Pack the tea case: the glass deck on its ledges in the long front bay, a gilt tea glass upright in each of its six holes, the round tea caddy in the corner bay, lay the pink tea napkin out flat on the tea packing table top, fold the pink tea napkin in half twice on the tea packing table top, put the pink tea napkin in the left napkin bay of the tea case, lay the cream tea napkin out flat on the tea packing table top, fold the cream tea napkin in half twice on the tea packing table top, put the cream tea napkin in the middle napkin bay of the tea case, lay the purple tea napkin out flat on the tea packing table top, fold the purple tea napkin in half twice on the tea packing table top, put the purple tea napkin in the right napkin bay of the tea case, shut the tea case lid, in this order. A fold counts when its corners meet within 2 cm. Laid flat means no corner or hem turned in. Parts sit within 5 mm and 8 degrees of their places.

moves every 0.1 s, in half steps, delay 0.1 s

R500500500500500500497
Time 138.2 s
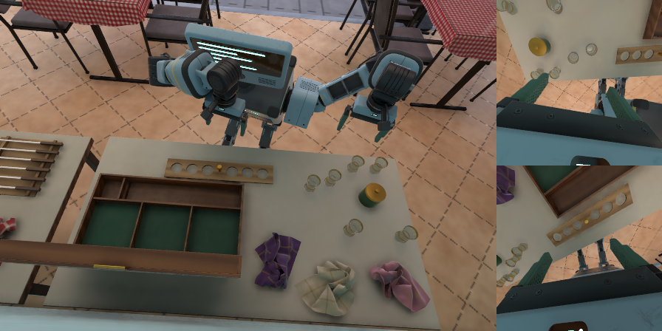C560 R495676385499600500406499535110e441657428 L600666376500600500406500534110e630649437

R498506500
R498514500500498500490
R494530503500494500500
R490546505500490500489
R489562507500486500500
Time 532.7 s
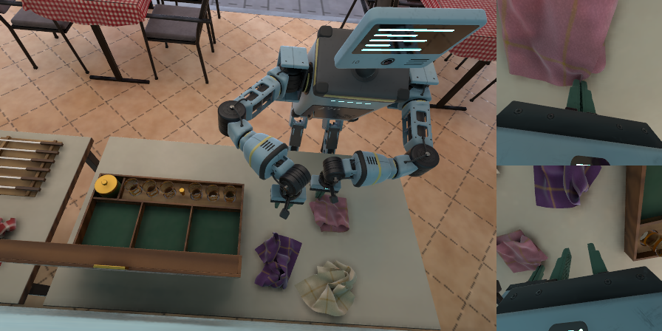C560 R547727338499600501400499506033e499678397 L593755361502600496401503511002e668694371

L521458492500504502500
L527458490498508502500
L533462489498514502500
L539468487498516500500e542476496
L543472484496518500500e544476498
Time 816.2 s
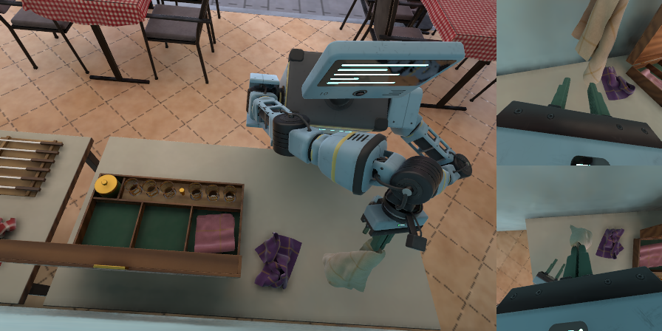C560 R588657286504594466401499487002e539640355 L617714306444538426420500560034e716714375

R500500502500474500500 L506496496500508500500
R500500500500474500500e486498499 L506498496500508500500
R500500500500474500500 L506498496500508500500
R498498502500474502500 L506496496500508500500
R498498502500474500500 L506496496500510500500
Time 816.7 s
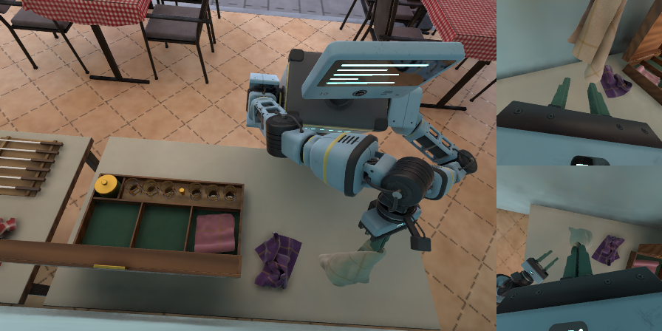C560 R588657286512594468408498460002e534641354 L619713305438538431425499567034e720709378

R498500500500474500500 L506496496500510500500
R500502500500474500500 L506496496500508500500
R500502500500474500500 L506496496500508500500e508480503
R498500500500474500500 L504496496500508500500e506480501
R498500500500474502500 L503498494500508500500
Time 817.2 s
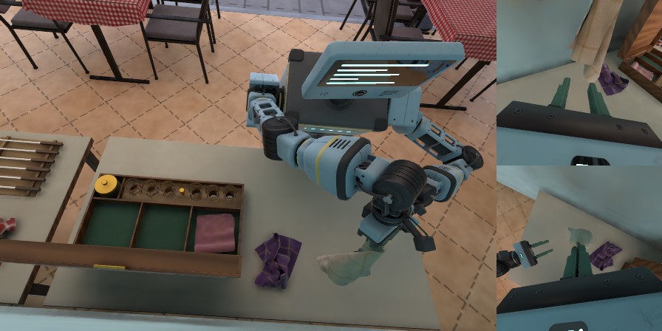C560 R587657286519594472420498441002e532642353 L620712304433538436431499572034e722705379

R498500500500476502500 L505498494500508500500
R500500502500476500500 L506498496500508500500
R500500502500474500500 L506498496500508500500
R498500500502474500500 L506496496500510500500
R500500500502474500500 L506496496500508500500
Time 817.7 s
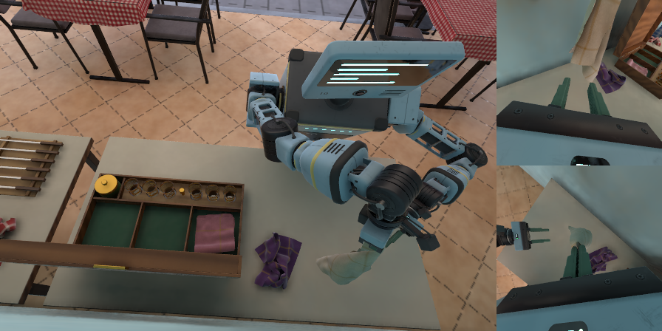C560 R586657287525594478438498421002e533643352 L622711302428537442437500578034e723701379

R500500500500474502500 L506496496500508500500
R498500500498478502500 L506496496500508500500
R500498500500482500500 L504496496500506500500
R500500500500486500500 L502498496500504500500
R502500502500490500500 L502500498
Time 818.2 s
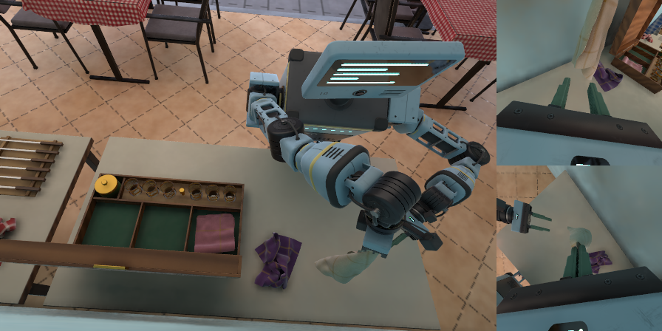C560 R586657287529594483455498411002e537643352 L623710301424537447442499582034e723700379

hold
hold
hold
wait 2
L498500498
L494500497
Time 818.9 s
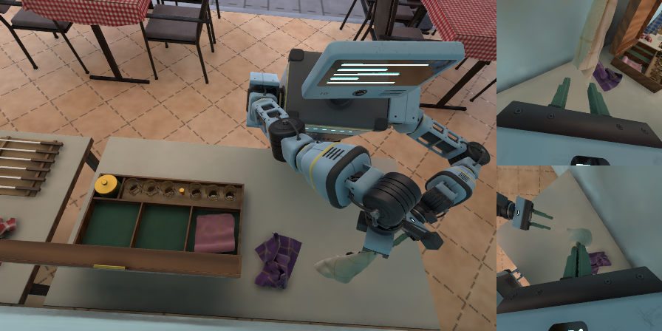C560 R587657287529594484456498410002e538643352 L623710301424537447442499582034e723700379

L489498493
L485498489
L479496486
L477496484
L475494484
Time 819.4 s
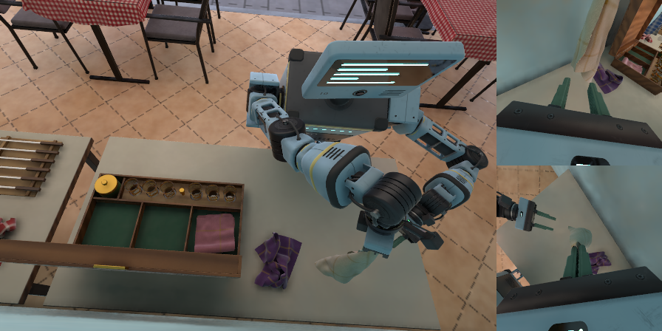C560 R587657287529594484456498410002e538643353 L619710298424537447442499582034e720702374

L476496482
L477498484
L477500486
L479502486
L479504486
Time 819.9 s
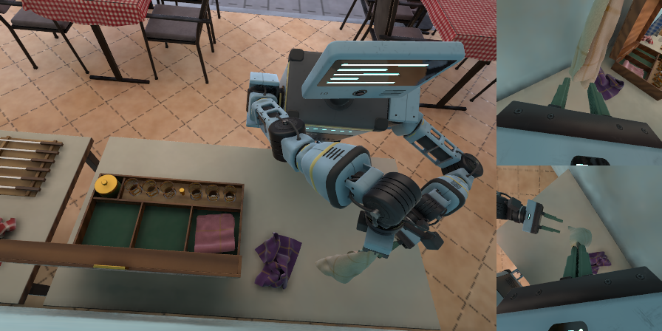C560 R586657287529594484456498410002e538643353 L612709294424537447442499582034e714705367

L477506486
L477506486
L481506488
L483506489
L489504491
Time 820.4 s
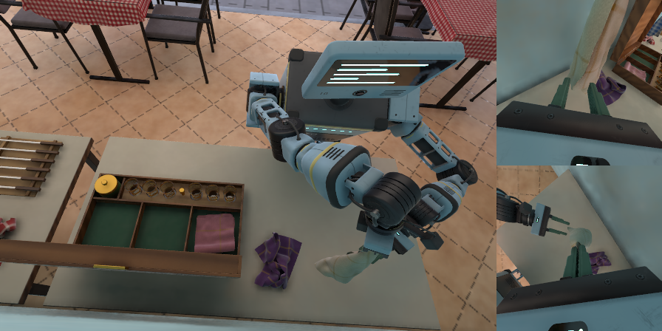C560 R586657287529594484456498410002e538643353 L607711290424538447442499582034e709707363

L494502495
L498502498
hold
hold
L500500500500502500490
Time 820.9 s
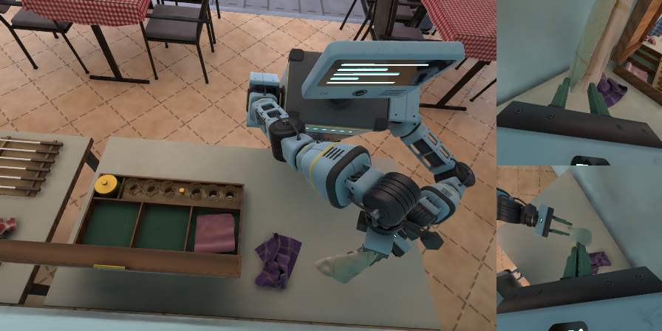C560 R587657287529594484456498410002e538643353 L605711289424537447442499582034e708708362

hold
hold
hold
L500500500500500500489
hold
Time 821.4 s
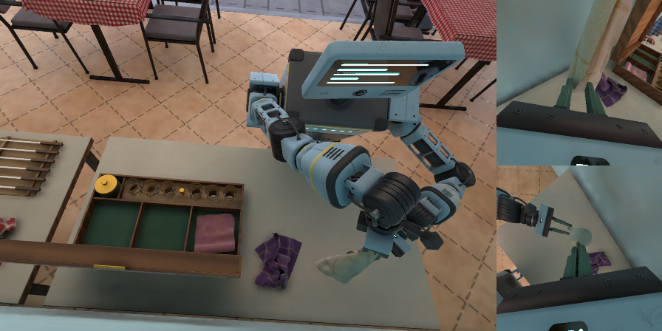C560 R586657287529594484456498410002e538643353 L605711289424537447443499582017e708708362

L500500500500500500487
hold
hold
hold
hold
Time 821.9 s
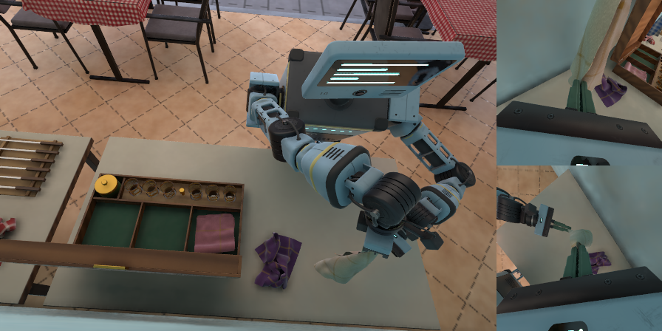C560 R586657287529594484456498410002e538643353 L605711289424537447443499582002e708708362

hold
hold
hold
hold
hold
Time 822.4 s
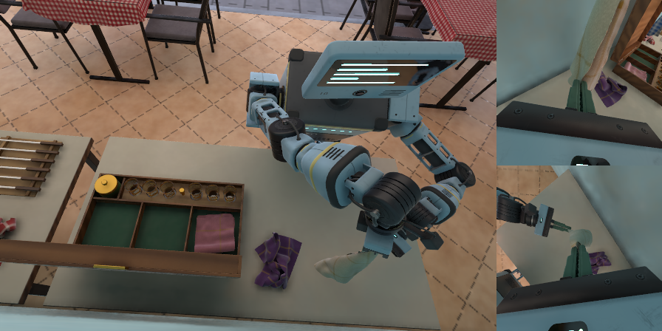C560 R586657287529594484456498410002e538643353 L605711289424537447443499582002e708708362

hold
hold
hold
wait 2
B499501500
B494505500
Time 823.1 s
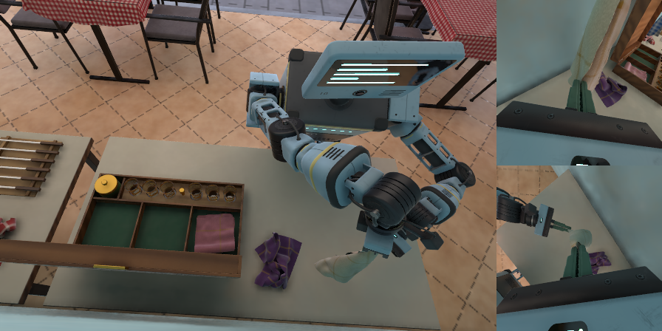C560 R587657287529594484456498410002e538643353 L605711289424538447443499582002e708708362

B486512500
B477519500
B469525501
B464530501
L502498502 B462532501
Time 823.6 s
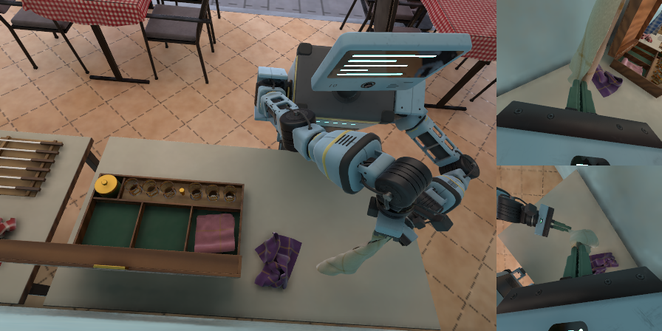C560 R597657297529594484456498410002e546643361 L615711299424538447443499582002e716708371

B462532500
B464530500
B467527500
B473523501
B481516501
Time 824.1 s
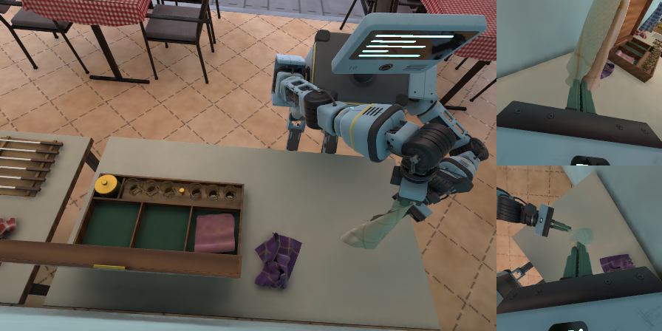C560 R615657317529594484456498410002e564643380 L633711319424537447443499582002e735708390

B490508500
hold
hold
hold
hold
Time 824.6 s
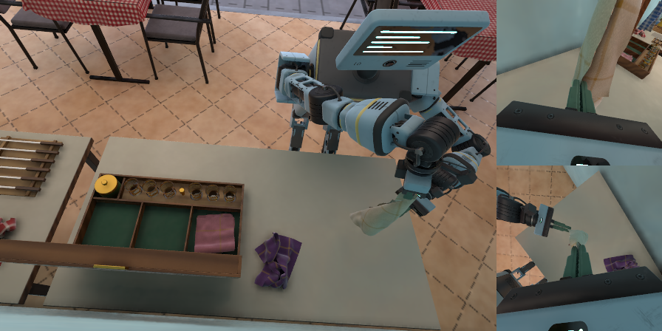C560 R617657319529594484456498410002e569643385 L636711322424538447443499582002e739708395

hold
hold
hold
hold
hold
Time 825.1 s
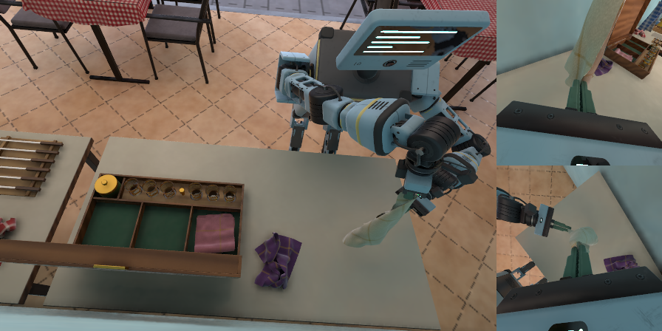C560 R618657320529594484456498410002e569643385 L637711322424537447443499582002e739708395

hold
hold
hold
hold
hold
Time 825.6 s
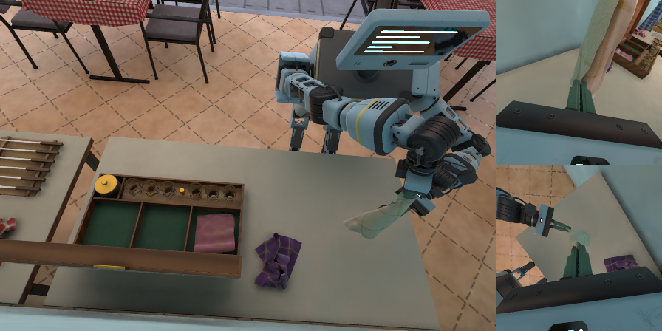C560 R618657320529594484456498410002e569643385 L637711322424537447443499582002e739708395

hold
hold
hold
hold
hold
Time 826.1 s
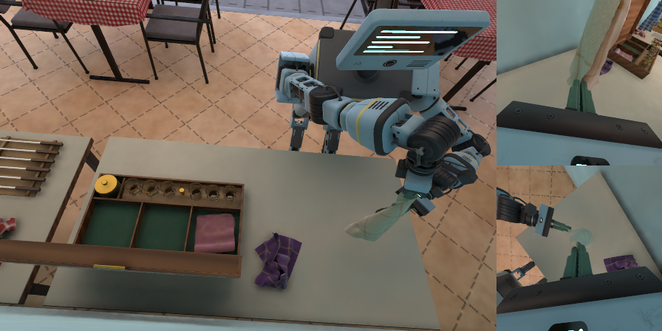C560 R618657320529594484456498410002e569643385 L637711322424537447443499582002e739708395

hold
hold
hold
hold
hold
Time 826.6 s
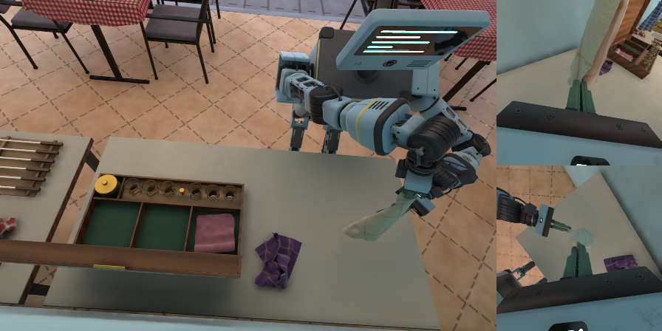C560 R618657320529594484456498410002e569643385 L637711322424537447443499582002e739708395

hold
hold
hold
hold
hold
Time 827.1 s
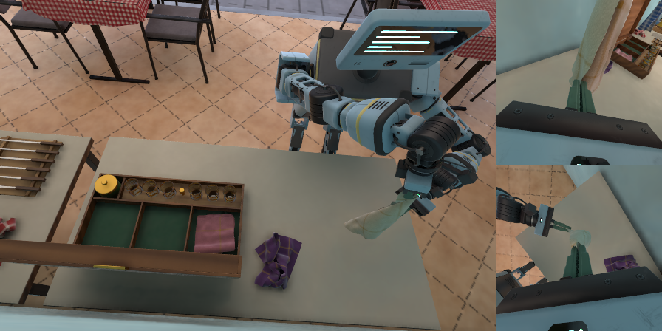C560 R618657320529594484456498410002e569643385 L637711322424537447443499582002e739708395

hold
hold
hold
hold
hold
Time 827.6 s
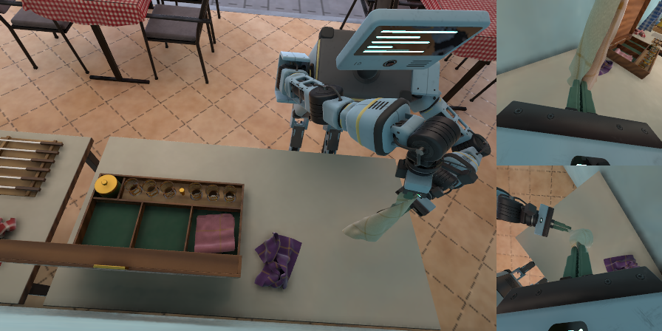C560 R618657320529594484456498410002e569643385 L637711322424537447443499582002e739708395

R496500500 L502498498500500498500
R492500499498498502500 L502496498497500494500
R486502497496498504500 L504492496497502490500
R480504498494496504500 L506488496497502486500
R474506496492494505500 L507484493496502480500
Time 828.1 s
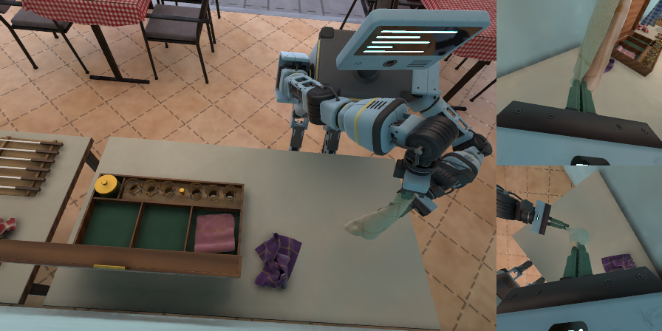C560 R616657319527595483458495410002e567644385 L638710321425541447444504582002e739706394

R470508497493494507500 L507480493496502478500
R469508495493494507500 L509478491496502478500
R473508494493494507500 L509480491496502478500
R474510496493494507500 L507480491496502476500
R474510496493496507500 L507480491496504476500
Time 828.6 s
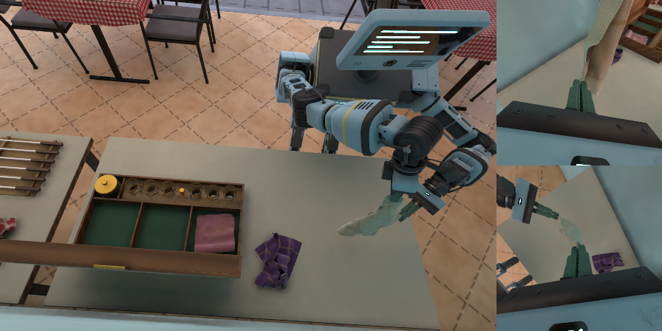C560 R608659318523595477463486408002e556645383 L640705319434553447447518583002e737700390

R474508496493496507500 L505478492496504476500
R476508496493494507500 L505478492496504478500
R476510496493494507500 L503478494496504478500
R476512496493494507500 L503476494498504478500
R476512496493494507500 L503476492498504476500
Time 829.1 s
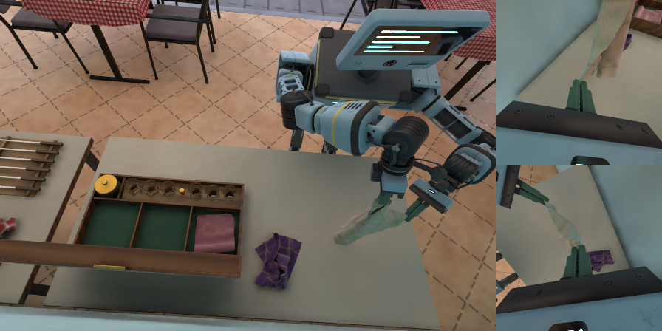C560 R601662317518594471469477408002e548647383 L641698317444564447456531584002e733692385

R476512496493494507500 L503478490498504476500
R478512498493494507500e472500504 L503478492498504478500
R478512498493494507500 L503476492498506478500
R478510498493496507500 L503476492498506478500
R478512498495496506500 L503476490498506478500
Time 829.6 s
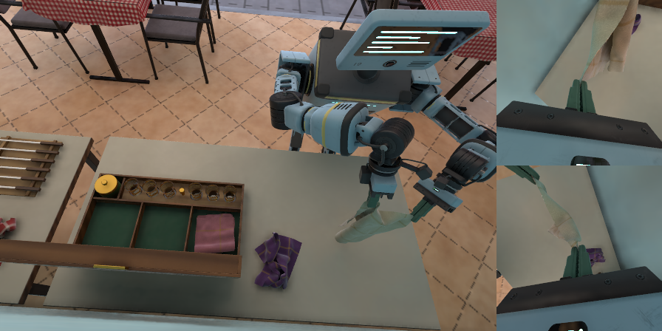C560 R594666316513592464476468408002e538649383 L642691314458575449469541586002e725682379

R478512496495494506500 L503476490498506478500e475462488
R478512496493494509500 L503474492500506478500e475458490
R478514496493494509500 L501472494500506478500
R478516496493494507500 L499474494500506478500
R477516494493494507500 L501474492500506478500
